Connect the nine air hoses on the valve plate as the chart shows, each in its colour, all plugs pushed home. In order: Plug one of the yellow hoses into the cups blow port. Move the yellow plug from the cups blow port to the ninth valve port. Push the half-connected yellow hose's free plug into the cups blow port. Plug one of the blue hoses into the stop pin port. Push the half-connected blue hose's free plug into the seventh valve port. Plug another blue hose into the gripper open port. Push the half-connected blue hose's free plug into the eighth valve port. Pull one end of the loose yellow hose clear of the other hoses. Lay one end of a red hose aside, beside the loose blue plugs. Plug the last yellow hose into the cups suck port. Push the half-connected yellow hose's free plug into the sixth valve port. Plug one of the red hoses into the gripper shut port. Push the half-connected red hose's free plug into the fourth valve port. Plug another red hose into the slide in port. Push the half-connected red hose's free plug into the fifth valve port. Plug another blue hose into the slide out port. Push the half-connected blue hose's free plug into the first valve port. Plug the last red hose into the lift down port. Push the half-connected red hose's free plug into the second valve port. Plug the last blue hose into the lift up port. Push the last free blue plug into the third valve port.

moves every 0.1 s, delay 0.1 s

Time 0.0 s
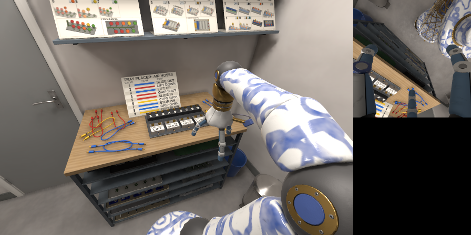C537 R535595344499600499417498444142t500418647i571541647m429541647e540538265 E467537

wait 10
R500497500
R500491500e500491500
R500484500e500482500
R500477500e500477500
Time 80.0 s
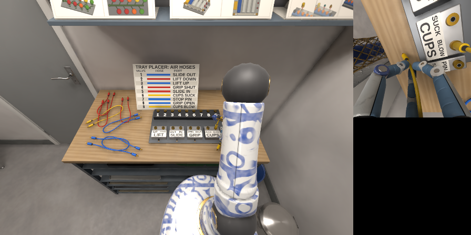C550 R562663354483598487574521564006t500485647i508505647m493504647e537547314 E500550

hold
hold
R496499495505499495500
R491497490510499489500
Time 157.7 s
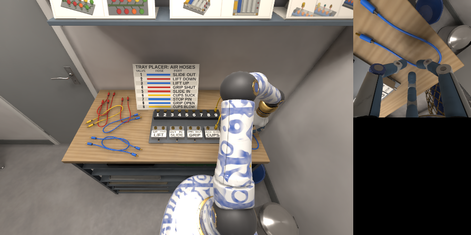C550 R602661370501600502522501403027t500478646i518511646m482510646e540561329 E500550

R490495526
R495497514
hold
hold
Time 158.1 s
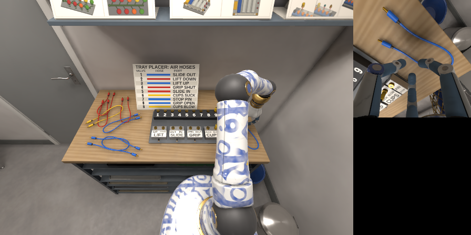C550 R599659378501600502522501403029t500477646i519511647m480511646e539564331 E500550

hold
R488488517
R476480533500498500500
R471492535
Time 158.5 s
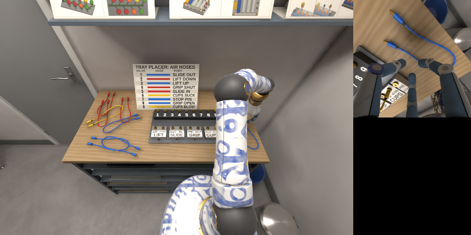C550 R595655384501600502523502403029t500477646i519512647m480511646e537564331 E500550

R476511527500498500500
R486523516e494517511
R495525507e497515509
R500516501
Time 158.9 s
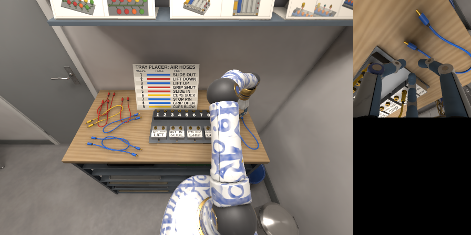C550 R588662392501600501525501403030t500477646i519512647m480511646e535571335 E500550

R501506499
hold
hold
Rt500488500i496497500m505497500
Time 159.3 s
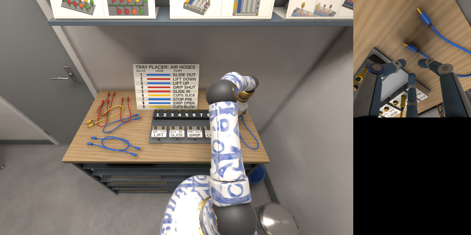C550 R588664392501600502525502403030t500477646i519512647m480511646e535572335 E500550

Rt500478501
Rt500477500
Rt500484500
hold
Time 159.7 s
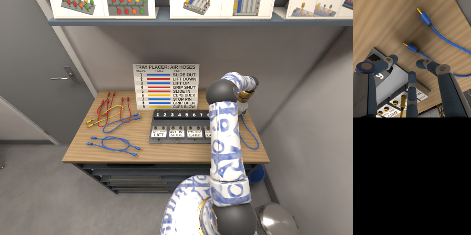C550 R588664392501600502525502403038t500454647i516509647m485509646e535572335 E500550

Ri499500500
hold
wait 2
R510505500
R519512499
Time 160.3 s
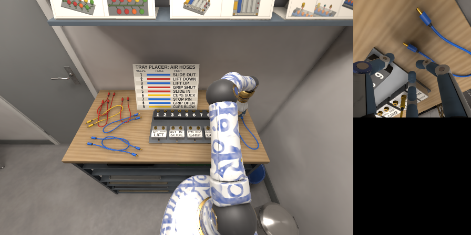C550 R590664392501600502525502403039t500451647i515509647m485509646e536572336 E500550

R518520498500501500500
R510522499
R504515499
hold
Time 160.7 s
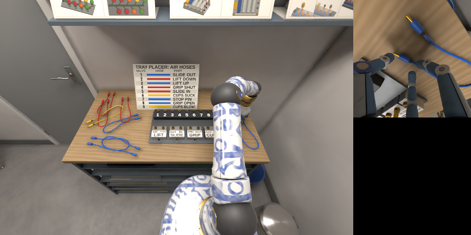C550 R595672391501600502524502403039t500451647i515509647m485508646e540577338 E500550

hold
hold
R500501500
R499506500501500501500
R499511499
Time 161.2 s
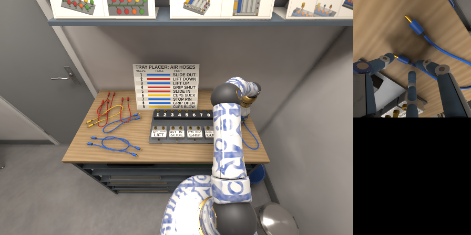C550 R595673391501600502524502403039t500451647i515509647m485508646e540577338 E500550

R499510499
R500506500
R500503500
R500502500
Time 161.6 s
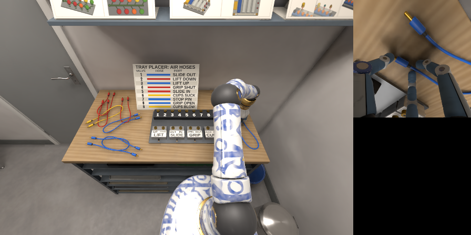C550 R594676391500600503524503403040t500451647i515509647m485508646e540578339 E500550

hold
Rt500502499
hold
Rt500503499
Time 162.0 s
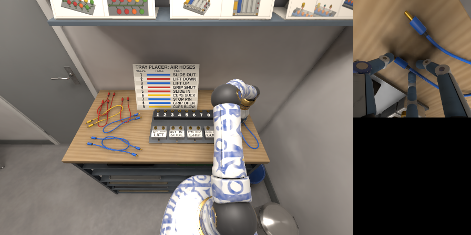C550 R594677391500600503524503403040t500451646i515509647m485508646e540578339 E500550

Rt500502500
Rt500502501
Rt500499501i497498500m503498500
Rt500500501
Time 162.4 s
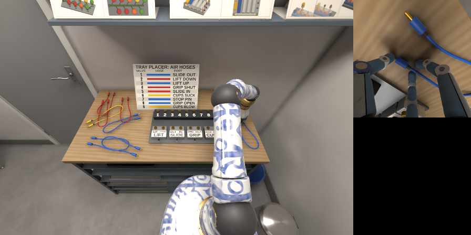C550 R594677391500600503524503403039t500452646i515509647m485508646e540578339 E500550

Rt500500501m503498500
Rt500500501i497498500m503498500
Ri497498500m503498500
Rt500501500i497498500m503498500
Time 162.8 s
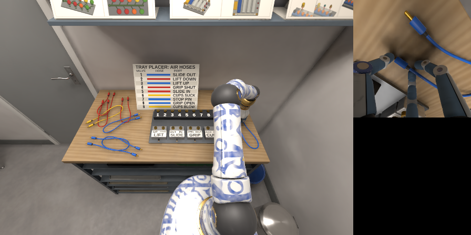C550 R594677391500600503524503403034t500451647i511507647m489506647e540578339 E500550

Rt500501499i497498500m503498500
Rt500502498i497498500m503499500
Rt500501498
Rt500501498
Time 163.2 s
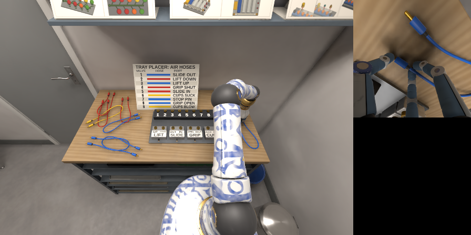C550 R594677391500600503524503403029t500451646i508505647m492505647e540578339 E500550

Rt500500499
Rt500500501
Rt500500502
R500499500501499500500t500502503
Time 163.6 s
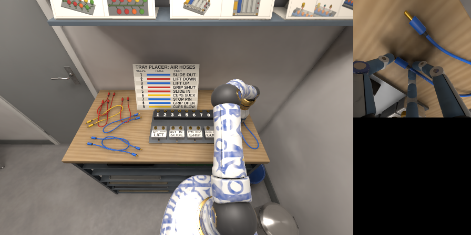C550 R594677391500600503524503403029t500451646i508505647m492505647e540578339 E500550

R500498499506493502500t500502503
R500498497511488505500
R501497496516488506500
R501497496518490506500t500499499
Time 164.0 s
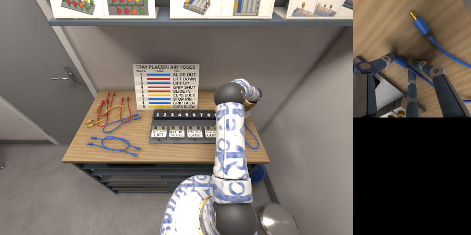C550 R594676391495599514535515407028t500453649i508504647m492505647e546571335 E500550

R501498496519494507500t500498498
R502499497520498509500
R503500497520500509500
R502500496520500509500
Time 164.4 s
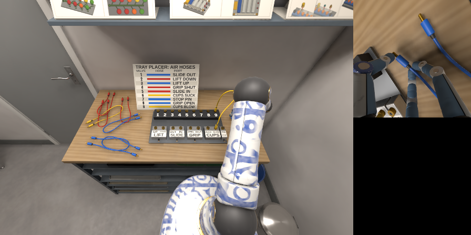C550 R594676391483590540538543418029t500451647i508504647m492505647e559564327 E500550

R501500496520500509500e534501487
R501500497521500510500e533507490
R502501497521500510500
R502501497520500509500
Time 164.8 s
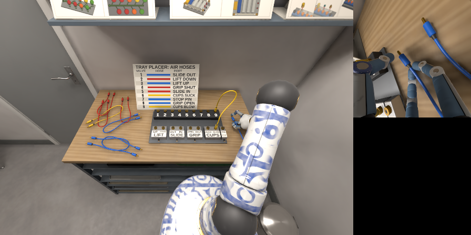C550 R595676390473573563531569434029t500451647i508504647m492505647e573566322 E500550

R501501498513500506500
hold
hold
Rt500511500
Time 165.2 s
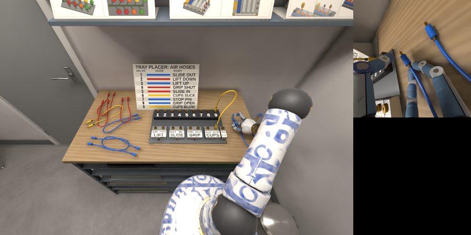C550 R595676390469560573526580445029t500451647i508504647m492504647e578569321 E500550

Rt500506502
Rt500505503
R500499500t500505502
Rt500505502
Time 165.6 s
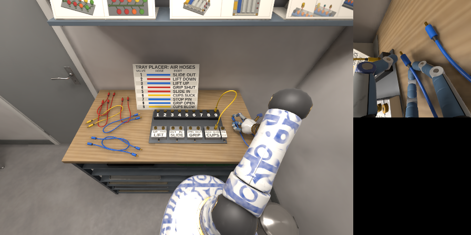C550 R595676390468560573526580445024t500458649i508504647m492504647e578569321 E500550

Rt500507501
R500500500t500508501
Rt500509500
Rt500510499
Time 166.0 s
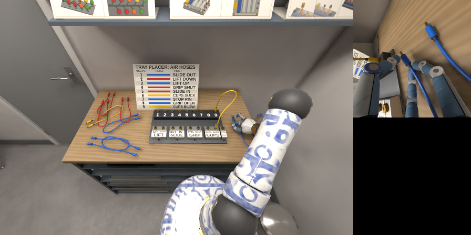C550 R595676390468560573526580445018t500467651i508504647m492504647e578569321 E500550

Rt500511499
Rt500511498
Rt500510499i498499499
R500498500499500499500t500511498i497499498
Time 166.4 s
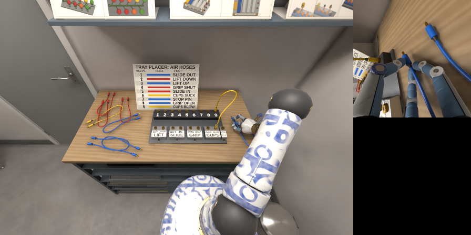C550 R595676390468560573526580445010t500479649i508505648m492504647e578569321 E500550

R499490502493500497500t500511498
R498481504486500494500t500513496i497497498m501499500
R498477505482500492500t500514494i497495497m502498499
R499477506481500492500t500515492i497493497m503497499
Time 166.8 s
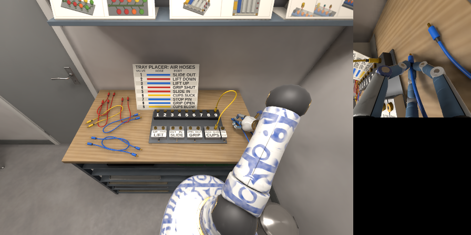C550 R595671390472571565530570436005t500489648i507507647m492505647e569561321 E500550

R499478507481500491500t500514492i497491496m504496498
R499478507481500491500i496489495m505495497
R497479506480500491500
R497481505482500492500
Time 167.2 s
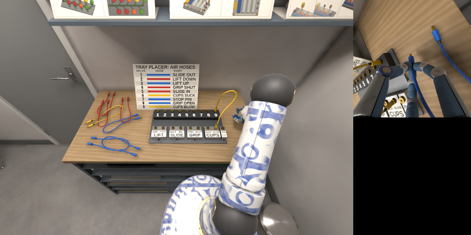C550 R595662392481588543537547420004t500491647i508507647m492505647e555557323 E500550

R497488504488500494500
hold
hold
hold
